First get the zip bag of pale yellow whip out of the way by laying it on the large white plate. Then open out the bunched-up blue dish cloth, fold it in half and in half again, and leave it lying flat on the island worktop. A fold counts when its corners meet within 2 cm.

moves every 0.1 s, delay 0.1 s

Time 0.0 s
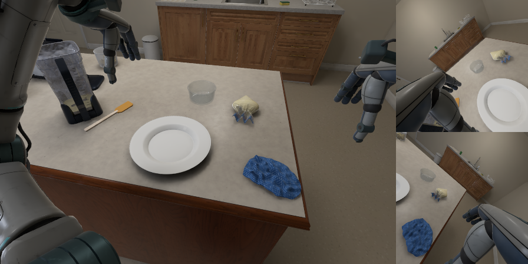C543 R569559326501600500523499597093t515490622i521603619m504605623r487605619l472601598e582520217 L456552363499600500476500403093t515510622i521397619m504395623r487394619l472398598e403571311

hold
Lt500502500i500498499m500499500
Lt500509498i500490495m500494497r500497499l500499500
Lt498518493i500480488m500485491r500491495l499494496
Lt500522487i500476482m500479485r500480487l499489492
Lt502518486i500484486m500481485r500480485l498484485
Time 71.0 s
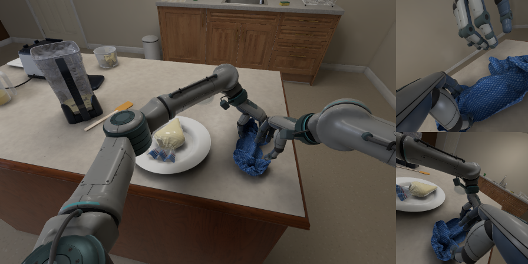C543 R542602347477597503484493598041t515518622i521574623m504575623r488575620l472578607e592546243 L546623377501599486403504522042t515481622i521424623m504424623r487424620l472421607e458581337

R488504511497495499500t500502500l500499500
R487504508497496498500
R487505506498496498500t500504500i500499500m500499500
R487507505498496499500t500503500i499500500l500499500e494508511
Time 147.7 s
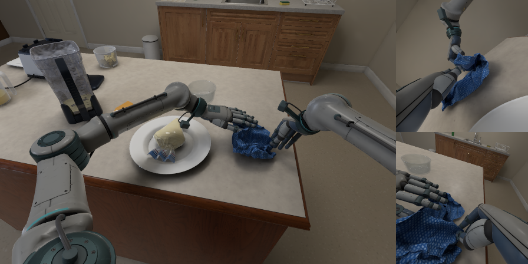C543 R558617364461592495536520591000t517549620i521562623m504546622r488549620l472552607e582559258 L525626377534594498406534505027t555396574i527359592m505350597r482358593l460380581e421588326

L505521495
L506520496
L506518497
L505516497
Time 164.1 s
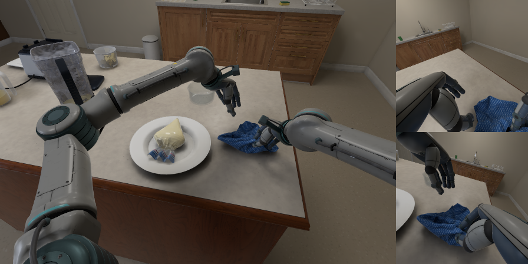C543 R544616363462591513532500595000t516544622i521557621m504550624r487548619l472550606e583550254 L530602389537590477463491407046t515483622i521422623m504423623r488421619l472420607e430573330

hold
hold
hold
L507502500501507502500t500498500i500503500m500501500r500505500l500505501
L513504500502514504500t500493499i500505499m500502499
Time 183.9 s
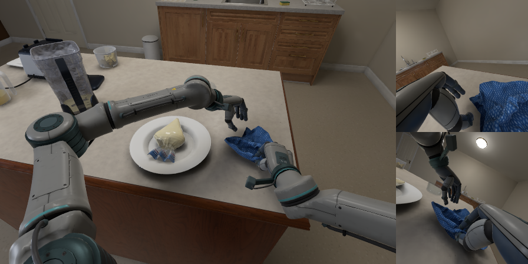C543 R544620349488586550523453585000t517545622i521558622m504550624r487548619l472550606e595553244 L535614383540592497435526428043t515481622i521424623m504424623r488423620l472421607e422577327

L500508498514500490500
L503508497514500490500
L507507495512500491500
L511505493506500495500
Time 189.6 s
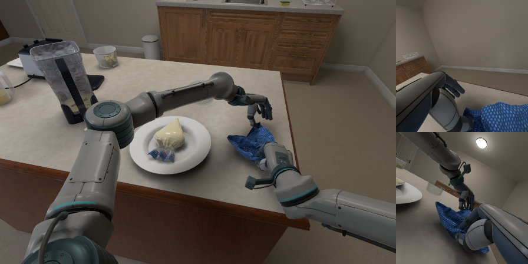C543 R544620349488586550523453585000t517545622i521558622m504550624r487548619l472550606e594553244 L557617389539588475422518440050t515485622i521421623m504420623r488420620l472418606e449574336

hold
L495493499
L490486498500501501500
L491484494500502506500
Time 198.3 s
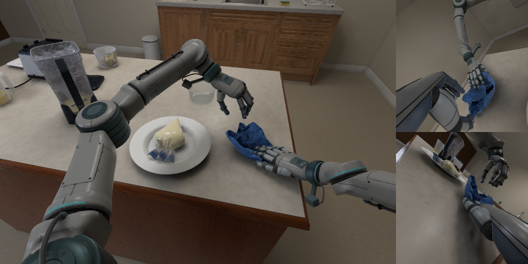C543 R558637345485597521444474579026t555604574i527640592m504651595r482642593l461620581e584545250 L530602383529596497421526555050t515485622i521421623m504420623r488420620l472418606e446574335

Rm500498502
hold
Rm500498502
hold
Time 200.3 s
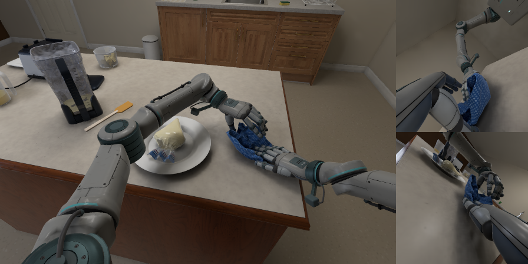C543 R558637345485597521444474579026t555604574i527640592m505650597r482642593l461620581e584545250 L541616371548583472440554559089t515505622i521401620m504400623r487400619l472402600e452587336

L510496491
L509492492
L508489493
L508489492501501500500
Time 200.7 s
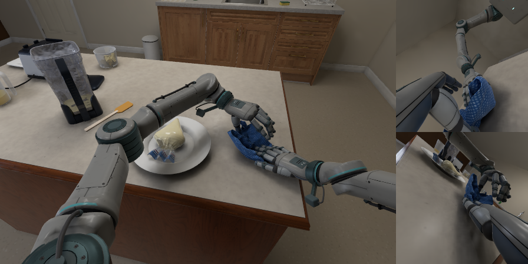C543 R557637345485597521444474579026t555604574i527640592m505650597r482642593l461620581e584545250 L545613367548583472440554559090t515505622i521401620m504400623r487400619l472402600e452586336

L508490492501501501500
L508490492502501502500
L509490490503502503500
L509492490503502503500
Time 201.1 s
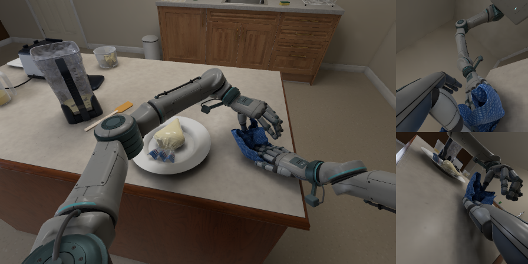C543 R558637345485597521444474579026t555604574i527640592m505650597r482642593l461620581e584545250 L549609363545585474440551562090t515505622i521401620m504400623r487400619l472402600e452583336

Rm499498503 L510493490502501502500
L510495489502501502500
L510497490
Rm500498502 L510499490
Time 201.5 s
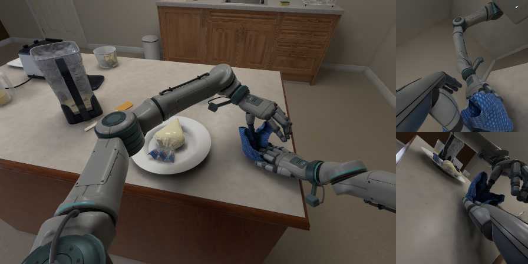C543 R558637345485597521444474579026t555604574i527640592m504650597r482642593l461620581e585545250 L553606358542588476440547564090t515505622i521401620m504400623r487400619l472402600e453581336

L509500491
Rm500499501 L506500494
Rm500498502
Rm500498502
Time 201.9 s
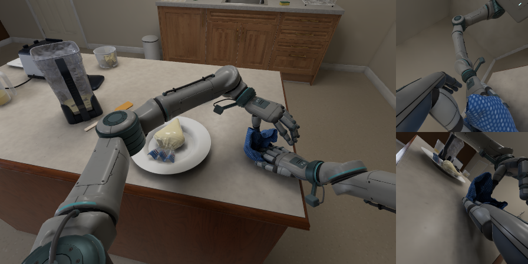C543 R558637345485597521444474579026t555604574i527640592m504650597r482642593l461620581e584545250 L555606356542587476439547564090t515505622i521401620m504400623r487400619l472402600e454581336

hold
L500501500
L503503497
L505506494
R501500499 L506508493
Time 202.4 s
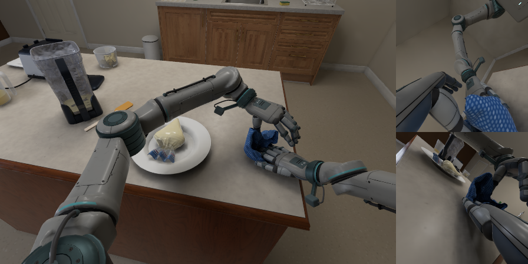C543 R558637345485597521444474579026t555604574i527640592m504649597r482642593l461620581e585545250 L556608354542587476440547564090t515505622i521401620m504400623r487400619l472402600e454582336

R502500497 L506508494
R505499494m501499501 L504505496
R507499490
R508499488
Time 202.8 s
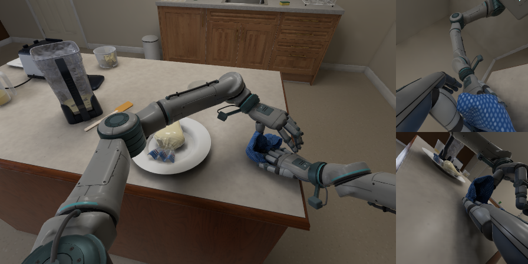C543 R559636342485597521444474579025t555604574i527640592m505649598r482642593l460620581e586544247 L558610352542587476439547564090t515505622i521401620m504400623r487400619l472402600e454582336

R509498488m500501500 L500501500
R509498489 L500502500
R508498489 L500503500
R508498488m500500499 L500505500
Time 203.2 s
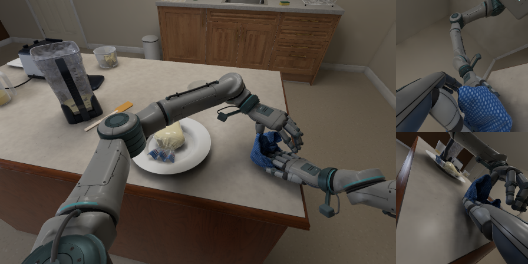C543 R563635337485597521444474579026t555604574i527640592m505650597r482642593l460620581e589542243 L558611352542587476440547564090t515505622i521401620m504400623r487400619l472402600e454583336

R508497488m500501499 L500507500
R509497489 L500507500
R508498489 L500507500
R508498489e507498488 L500508500
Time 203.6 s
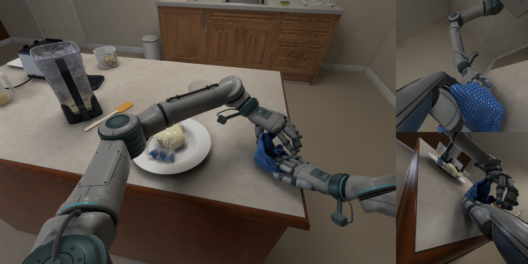C543 R567634332485597521444474579026t555604574i527640592m505650597r482642593l460620581e591540239 L558614352542587476440547564090t515505622i521401620m504400623r487400619l472402600e454584336

R507498490m500499500 L500507500
R504499494 L501504500
L500501500
R500500500
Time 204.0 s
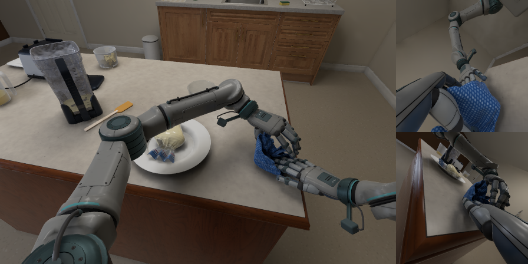C543 R569634329485597521444474579026t555604574i527640592m505649597r482642593l460620581e592540236 L558615352542587476440547564090t515505622i521401620m504400623r487400619l472402600e454584336

R500500500m500500501
hold
Rm499500500
L500501500
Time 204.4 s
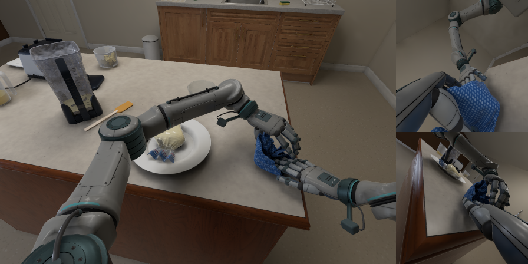C543 R569634329485597521444474579026t555604574i527640592m505649598r482642593l460620581e592540236 L558615352542587476440547564090t515505622i521401620m504400623r487400619l472402600e454584336

R499500501m500500499 L499503501
R498500503 L496504503
R496500505 L492503506
R494501507m500500501 L489501509
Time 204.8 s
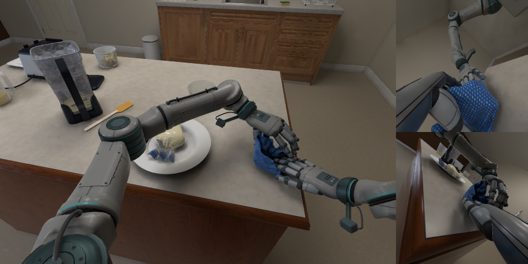C543 R568634330485597521444474579026t555604574i527640592m504649597r482642593l460620581e592540237 L556617354542587476440547564090t515505622i521401620m504400623r487400619l472402600e453585336

R493501509 L487501511e497503500
R493501509m500501500 L487501511e496504499
R493500508 L488500510
R493500508 L488499510
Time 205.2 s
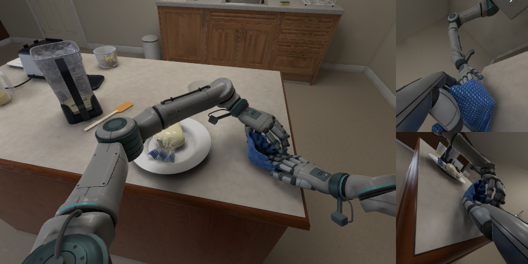C543 R565634334485597521444474579026t555604574i527640592m504650597r482642593l460620581e590541240 L551617358542587476440547564090t515505622i521401620m504400623r487400619l472402600e451586335

R493500508 L488500511
R493501508m500500499 L488500511
R494502508 L489500510
R495504506 L490500508
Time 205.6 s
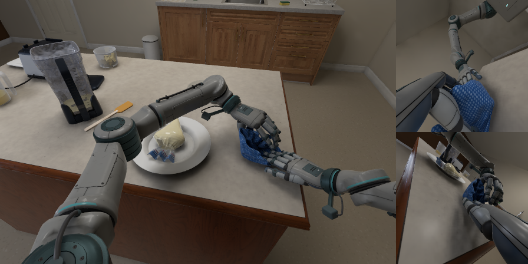C543 R562634337485597521444474579026t555604574i527640592m504651596r482642593l460620581e588541243 L546617363542587476440547564090t515505622i521401620m504400623r487400619l472402600e451585336

R497506503
R499507501
R500505500
R501502500
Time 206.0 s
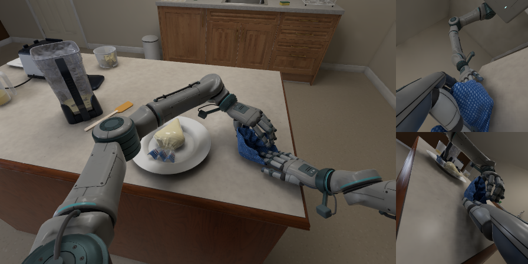C543 R561637338485597521444474579026t555604574i527640592m504651596r482642593l460620581e588543245 L544617364542587476440547564090t515505622i521401620m504400623r487400619l472402600e450585336

hold
hold
L498484501
L496469503
L492462505500500501500
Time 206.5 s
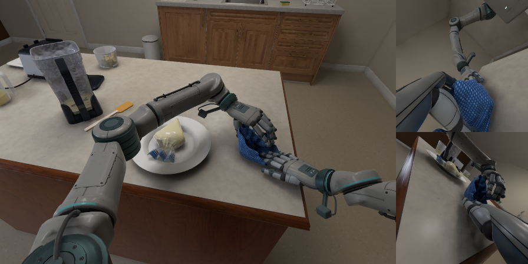C543 R561637338485597521444474579027t555604574i527640592m505651596r482642593l460620581e588544245 L544612364542587476440547564090t515505622i521401620m504400623r487400619l472402600e450582336

L486464508501500502500
L477473514502500504500
L468484518502500506500
L464490520502500507500
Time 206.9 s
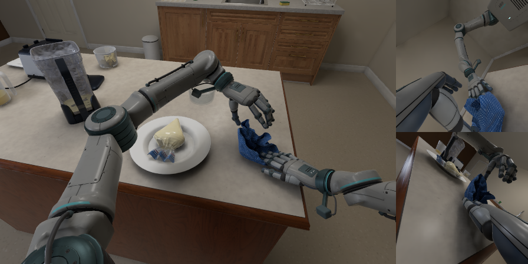C543 R561637338485597521444474579027t555604574i527640592m505651596r482642593l460620581e588544245 L536599369538590478437543565090t515505622i521401620m504400623r487400619l472402600e448576336

L463494520503500508500e498494499
L463495520503500508500
L464495520502499507500
L465497521503499507500
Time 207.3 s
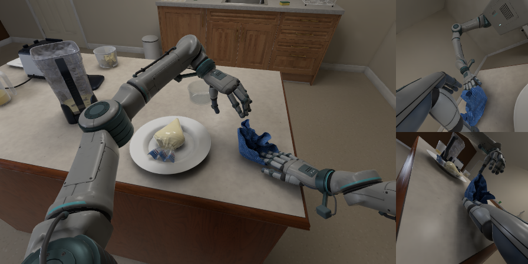C543 R561637338485597521444474579027t555604574i527640592m505651596r482642593l460620581e588544245 L519596379529594482433533566090t515505622i521401620m504400623r487400619l472402600e448572335

L465502520503500508500
L469513518502500508500
L476524516502500508500
L483528512502500507500
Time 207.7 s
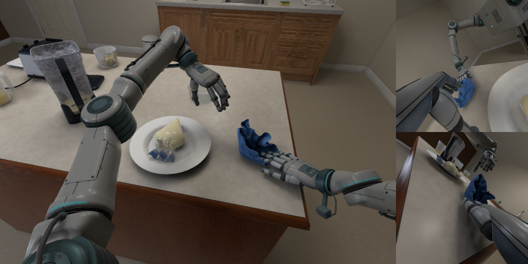C543 R561637338485597521444474579026t555604574i527640592m505651596r482642593l460620581e588544245 L505599388519597486429523567090t515505622i521401620m504400623r487400619l472402600e452571336

L489524509502500505500
L493514505
L498505501
hold
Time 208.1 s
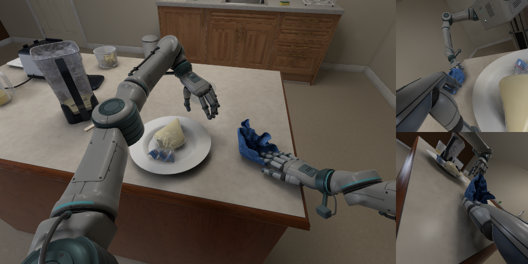C543 R561637338485597521444474579027t555604574i527640592m505651596r482642593l460620581e588543245 L500607391513598488428518567090t515505622i521401620m504400623r487400619l472402600e454573336

hold
hold
Lt517490502i501493498m500497500r500499500
Lt544467497i502480491m500488497r499491497l499498499
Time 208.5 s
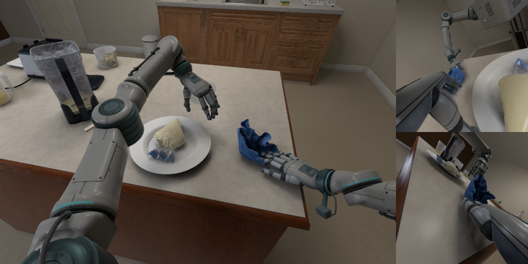C543 R561637338485597521444474579026t555604574i527640592m505651596r482642593l460620581e588544245 L500607391513598488428517567089t518503623i521399620m504399623r487399619l472402600e454573336

Lt557439481i504467480m500469490r498481492l495492495
Lt539421462i505470478m501462482r496470483l492486490
Lt499421454i504479481m501469482r496472481l490482484
Lt484449468i502489488l493487486
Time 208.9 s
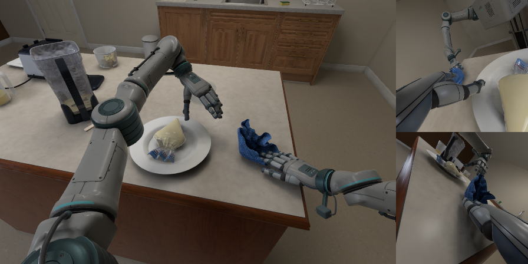C543 R561637338485597521444474579026t555604574i527640592m505651596r482642593l460620581e588544245 L500607391513598488428517567044t577421589i526364597m504361607r484370604l464388590e454573336

Lt481476486m500492492r499491491
Lt489493497m500494493r499494493
Lt494498500i500501500l499499498
Lt507507505i499505506m500499500r500498498l500499500
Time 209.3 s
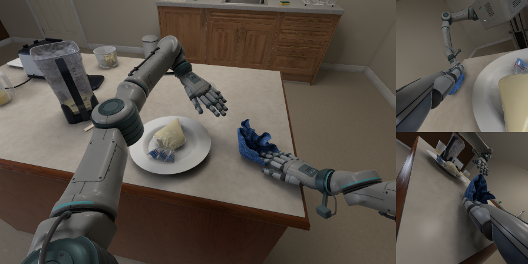C543 R561637338485597521444474579026t555604574i527640592m505651596r482642593l460620581e588544245 L500607391513598488428517567027t557397574i527359592m504351597r482359593l460381581e454573336

Lt520533522i497516516m500511511r501504505l501501502
Lt511563538i496523520m500525519r503514514l503504506
Lt477584543i496530520m500532520r504523520l507510511
Lt446580528m499527513r504525518l509515514
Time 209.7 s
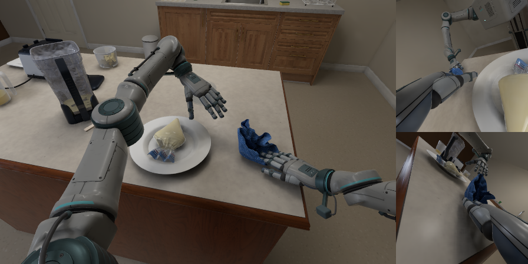C543 R561637338485597521444474579026t555604574i527640592m505651596r482642593l460620581e588544245 L500607391513598488428517567062t569455613i523383613m504374616r485372606l464385587e454573336

Lt449551511i498513506m500521507r503523513l508512510
Lt468523500i499505502m500512503r501513506l504507505
Lt487513497r500507503l502504503
L502499499t495507497r500502501
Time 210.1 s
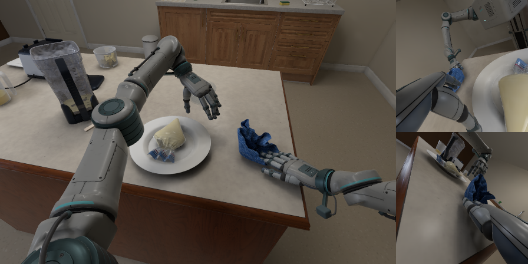C543 R561637338485597521444474579026t555604574i527640592m505651596r482642593l460620581e588544245 L500607391513598488428517567093t517505624i521396619m504394622r487393619l471397598e454573336

L515495495502500501500t497505497l501501501
L530490490504500502500t499502499
L539487486505500502500e497497500
L543486484505501501500
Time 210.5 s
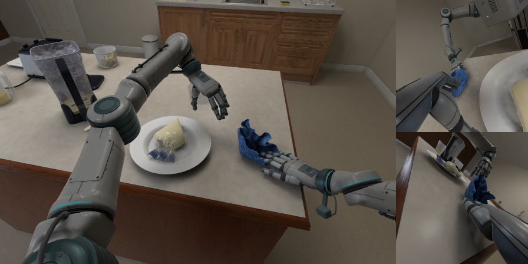C543 R561637338485597521444474579026t555604574i527640592m505651596r482642593l460620581e588543245 L511603387510599493428512568093t515510622i521396619m504395623r487394619l472398598e452571336

L545486484505501501500
L545486485506501502500
L545486484506501502500
L543486484505501501500
